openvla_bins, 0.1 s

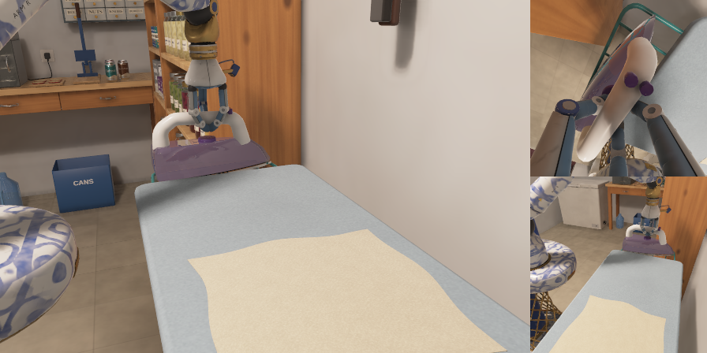R -128 -114 1013, 2 94 34, 32 31 -90, 4, tips 0 -20 145, 5 2 145, -5 2 145. Camera 1195, -3 -94 -33

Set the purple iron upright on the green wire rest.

128 130 128 128 128 128 36 128 128 128 128 128 128 128 128 128
